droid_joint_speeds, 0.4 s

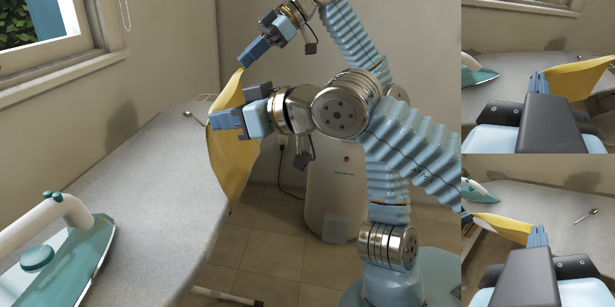R joints -16 -19 -14 49 -30 92 -10, 281 -517 1109, 75 -22 -62, -29 -96 -1, 1. L joints -50 41 21 42 -17 45 -7, 448 -327 1065, 40 -86 -32, -91 -41 -2, 2. Torso joints 238. Camera 663 128 1279, -40 -78 -49, -88 48 -4

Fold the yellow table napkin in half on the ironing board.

[-0.41, 0.41, -1.23, -0.38, 0.69, -0.21, -0.45, 1.00, -0.04, 0.41, -0.14, -0.20, -0.10, -0.67, 0.12, 1.00, 0.000]
